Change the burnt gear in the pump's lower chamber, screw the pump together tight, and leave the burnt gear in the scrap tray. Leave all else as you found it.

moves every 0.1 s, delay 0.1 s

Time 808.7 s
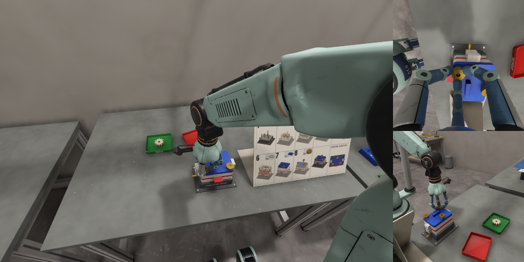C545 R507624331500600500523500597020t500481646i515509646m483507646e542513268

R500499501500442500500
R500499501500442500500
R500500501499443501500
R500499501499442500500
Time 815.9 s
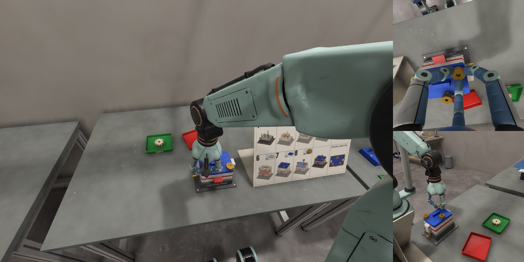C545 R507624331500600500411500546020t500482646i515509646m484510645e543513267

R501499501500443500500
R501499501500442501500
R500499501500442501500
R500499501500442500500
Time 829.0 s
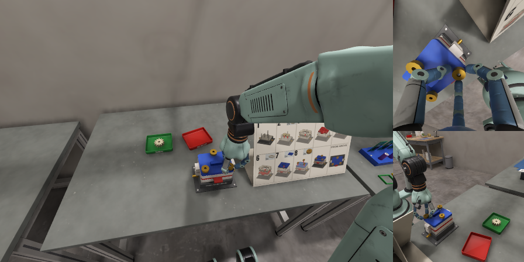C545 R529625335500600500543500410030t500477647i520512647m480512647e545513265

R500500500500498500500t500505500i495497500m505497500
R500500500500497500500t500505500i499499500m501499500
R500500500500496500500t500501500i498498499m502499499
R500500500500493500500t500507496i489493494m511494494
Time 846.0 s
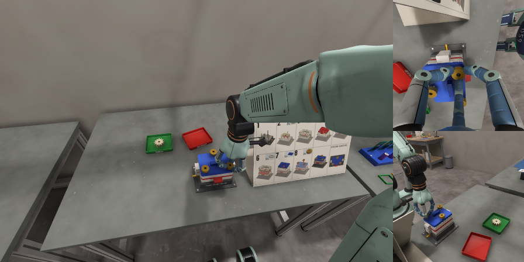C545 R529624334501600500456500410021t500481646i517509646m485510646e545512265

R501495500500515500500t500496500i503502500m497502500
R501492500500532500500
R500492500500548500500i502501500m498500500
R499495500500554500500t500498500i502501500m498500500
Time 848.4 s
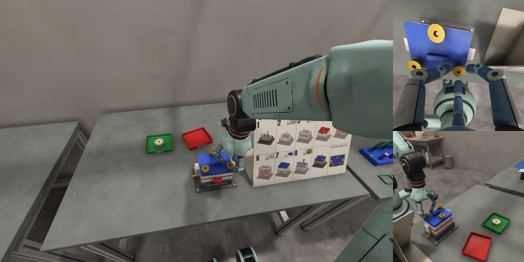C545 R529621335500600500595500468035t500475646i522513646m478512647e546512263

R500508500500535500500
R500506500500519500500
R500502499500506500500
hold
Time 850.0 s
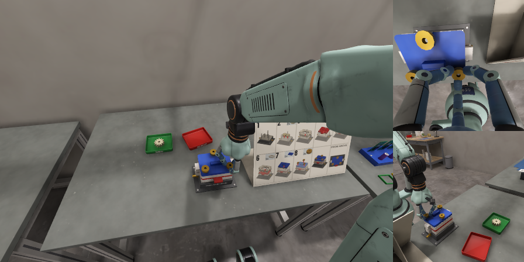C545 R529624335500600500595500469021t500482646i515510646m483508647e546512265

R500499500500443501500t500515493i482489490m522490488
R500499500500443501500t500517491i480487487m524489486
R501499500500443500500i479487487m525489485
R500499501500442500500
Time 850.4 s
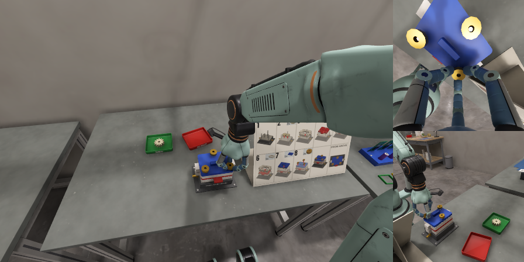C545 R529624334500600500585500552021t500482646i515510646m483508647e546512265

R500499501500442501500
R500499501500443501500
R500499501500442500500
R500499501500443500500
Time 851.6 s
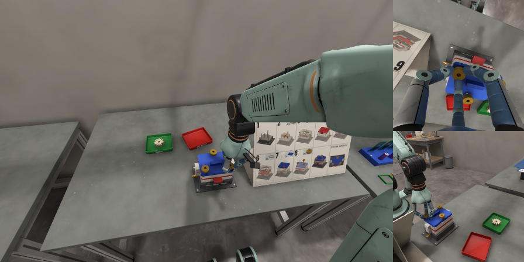C545 R530624334500600500400500494020t500482646i516509646m484509646e546512265

R499499500500443500500
R499499500500442500500
R500499500500446500500
R500499500500466500500
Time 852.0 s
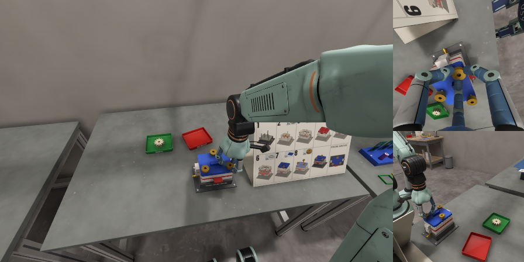C545 R529624335500600500440500420020t500482646i516509646m484509646e545512265

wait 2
R500499500500500500500
hold
Rt500513494i483489490m518492491
R500499500500502500500t500504498i494496497m507497497
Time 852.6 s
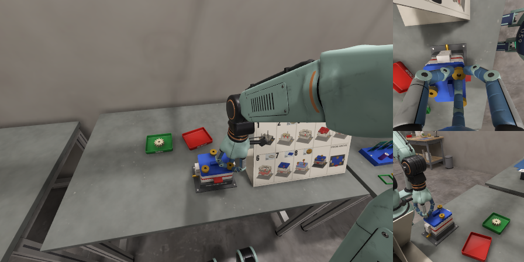C545 R529624335500600500457500410020t500482646i516509646m484509646e546512265

R500499500500504500500t500499500i501500500m499500500
R500498500500508500500t500497500i502502500m497501500
R500495500500514500500t500495500i504503500m496502500
R500493500500531500500t500495500i504503500m495503500
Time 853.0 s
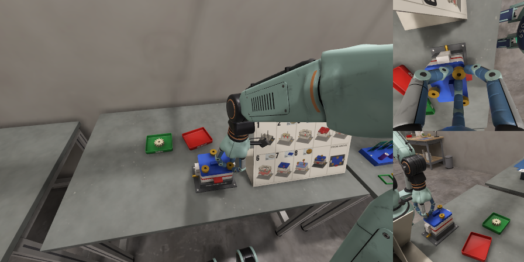C545 R529623335500600500448500414026t500479646i519510647m482510647e546512265

R500493500500548500500
R500495500500555500500
R500498500500555499500
R500500500500556499500
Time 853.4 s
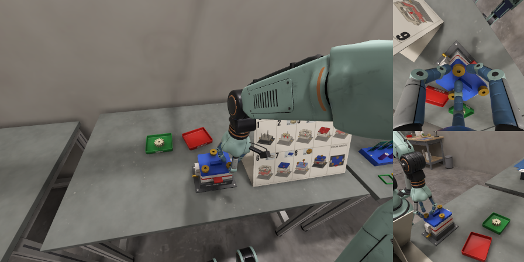C545 R529621335500600500405500469035t500475646i522513647m478513647e546512263

R500500500500556500500
R500500500500556500500
R500500500500557500500
R500500500500555500500
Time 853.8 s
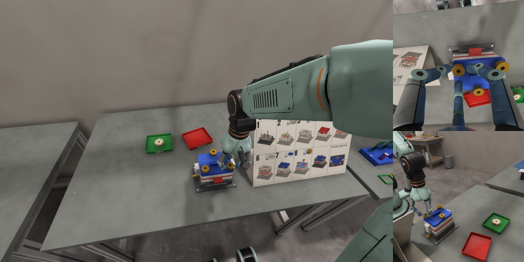C545 R529621335500600500415500553035t500475646i522513647m478513647e546512263

R500500500500556500500
R500500500500557500500
R500500500500557500500
R500500500500556500500
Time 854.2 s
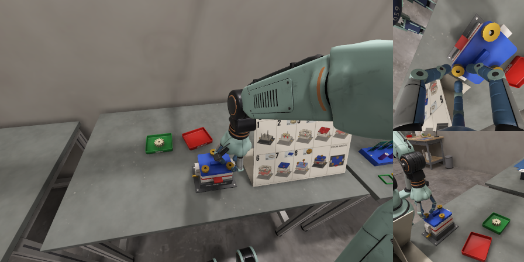C545 R529621335500600500485500599035t500475646i522513647m478513647e546512263

R500500500500556499500
R500500500500556499500
R500500500500556500500
R500500500500556500500
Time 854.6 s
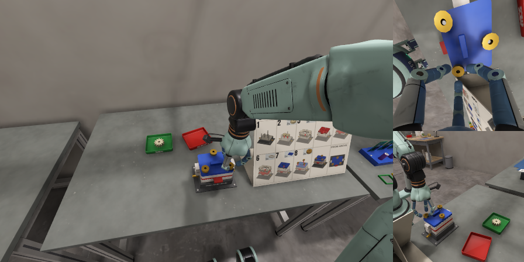C545 R529621335500600500566500575035t500475646i522513647m478513647e546512263

R500500500500556500500
R500500500500556500500
R500500500500557499500
R500502500500557499500
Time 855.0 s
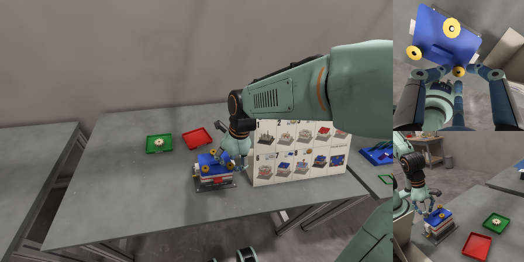C545 R529621335500600500600500499035t500475646i522513647m478513647e546512263

R500505500500554500500
R500507500500545500500
R500507500500535499500
R500505499500519499500
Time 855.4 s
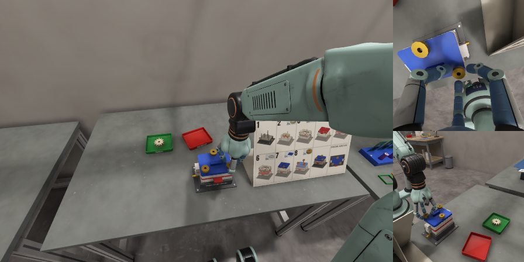C545 R529623335500600500573500431035t500475646i522513647m478513647e546512264

R500502499500506500500
hold
hold
Rt500505500i495497500m505497500
R500500500500499500500
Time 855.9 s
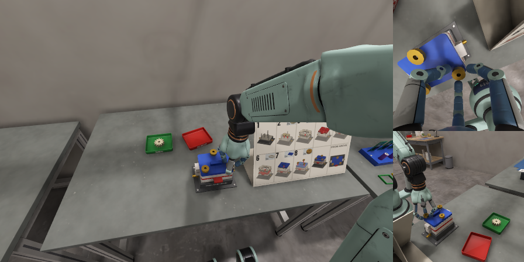C545 R529624334500600500565500424035t500475646i522513647m478513647e546512265

R500500500500498500500m505497500
R500500500500497500500t500505500i495497500m505497500
R500500500500496500500i499500499m505497499
R500500500500493500500t500501500i498499499m502499499
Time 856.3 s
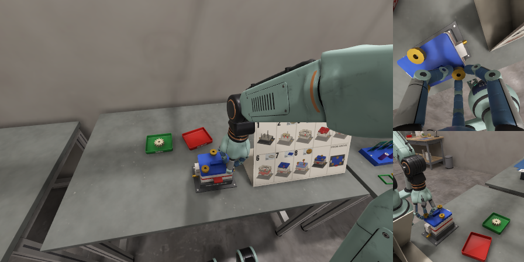C545 R529624334500600500567500426025t500480647i518511647m482510647e546512265

R500500500500484500500t500504498i492495496m508496496
R500500500500474500500t500509495i486491493m514493492
R500500500500460500500i487491494m513494494
R500500500500449501500i489492494m513494494
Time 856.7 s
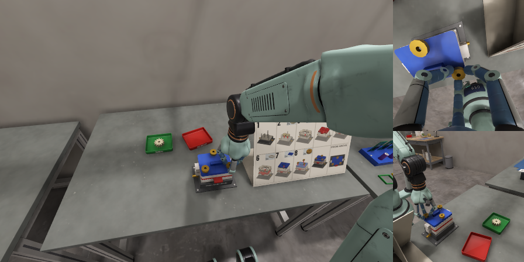C545 R529624334500600500583500444022t500481646i517510647m483509647e546512265

R500499500500444501500t500509496i487491493m514493493
R500499500500441501500t500511495i486490492m516492492
R500500500500443500500t500512494i484490491m518492490
R500499500500442500500m518492491
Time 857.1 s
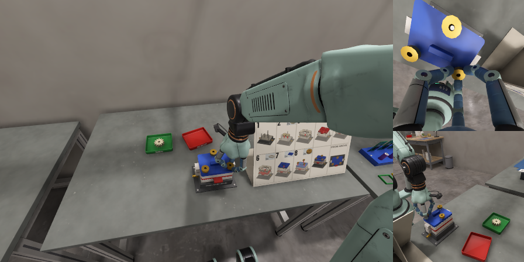C545 R529624334500600500597500523022t500482646i516510646m483509647e546512265

R500499500500441501500
R500499500500442501500m517492491
R500499500500442500500
R500499501500442500500
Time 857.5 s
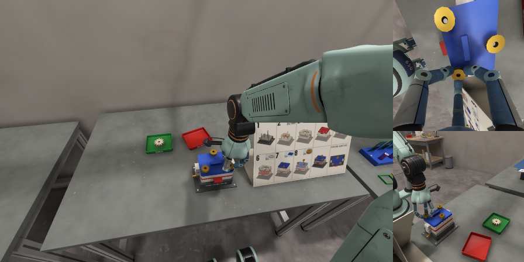C545 R529624334500600500544500590021t500482646i516510646m484509646e546512264

R500499501500442501500
R500499500500442501500
R500499500500442500500
R500499500500443500500
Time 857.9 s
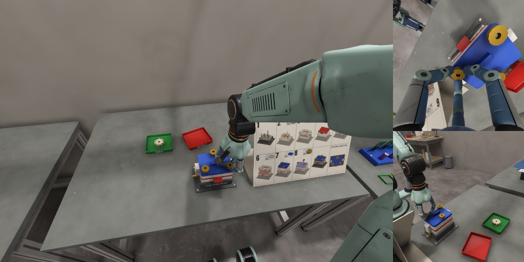C545 R529624334499600500457500590021t500481646i516510646m484509646e546512264

R500499500500443500500
R500499501500443500500i485489491
R500499501500441500500
R500499500500442500500
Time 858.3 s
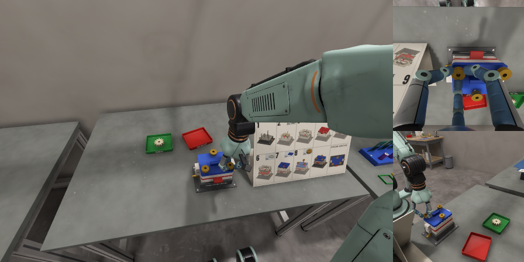C545 R529624334500600500403500525021t500481646i517509646m484509646e546512265

R500498500500442500500
R500498500500442500500
R500499500500443500500
R500498501500443500500
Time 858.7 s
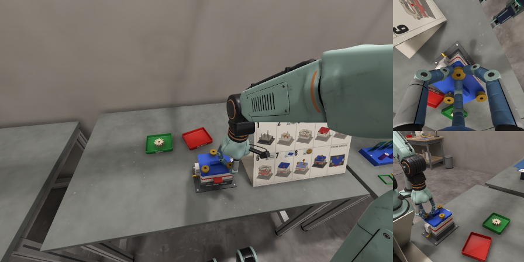C545 R529624334500600500420500440021t500481646i517509646m484509646e546512264

R500498500500442500500
R500499500500445501500
R500500500500466501500i483491492
R501500500500489500500
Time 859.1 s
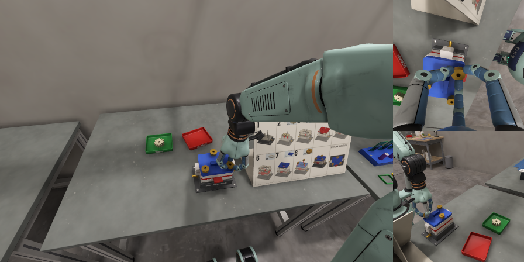C545 R529623335500600500493500400021t500482646i517509646m485510646e546512264

Rm515490492
R500500500
Rt500509496i487493493m512493494
Rt500503499i496497498m504498498
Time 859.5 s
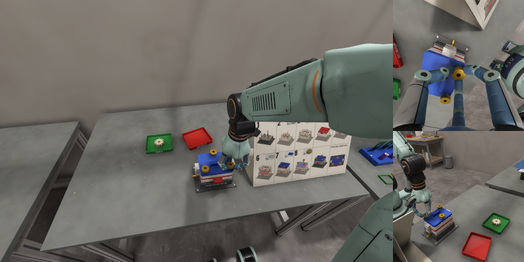C545 R529623334500600500503500400021t500482646i517509647m484509646e546512264

Rt500499500i501500500m500501500
Rt500497500i503501500m498502500
Rt500495500i504502500m496503500
Rt500482500i515509499m484509499
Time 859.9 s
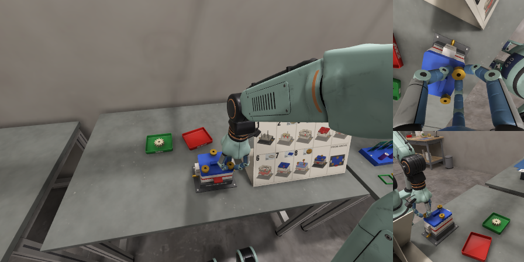C545 R529623334500600500502500400025t500480646i519510647m483511647e546512264

Rt500472501i523514500m475514500
Rt500465501i530518500m469517500
Rt500467500i530518500m469517500
hold
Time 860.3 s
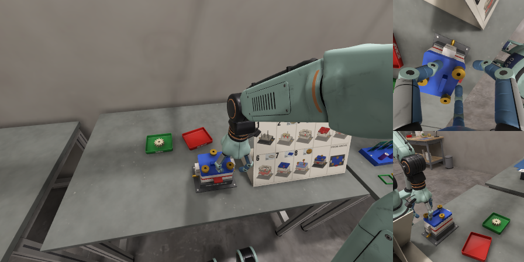C545 R529623334500600500502500400077t500452647i540522647m461523647e546512264

hold
hold
hold
hold
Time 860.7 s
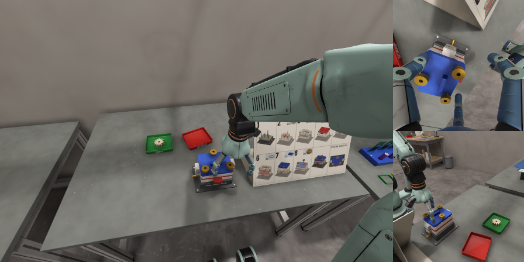C545 R529623334500600500502500400122t500431647i560535647m440534647e546512264

hold
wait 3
R500499500
R500493500
R500487500500503500500
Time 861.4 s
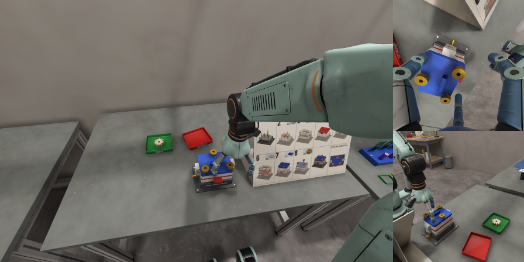C545 R529623334500600500502500400123t500431647i560535647m440535647e546512264

R498486501500517500500
R496488502500533500500
R495493502500540500500
R495497502500542500500
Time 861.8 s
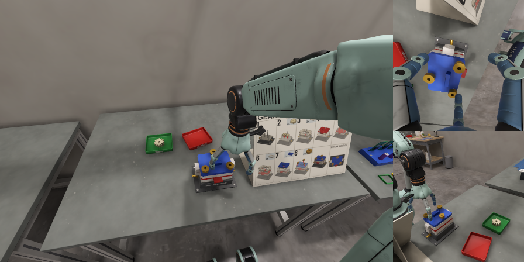C545 R529618335500600500477500403123t500431647i560535647m440535647e546512261

R495499503500543499500
R495500502500543499500
R495500502500543500500
R496500502500543500500
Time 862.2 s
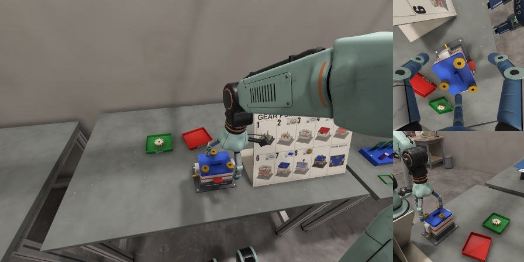C545 R526617336501600500422501437123t500431647i560535647m440535647e546512262

R495500502500543500500
R495500502500543500500
R495500502500542500500
R495500502500543500500
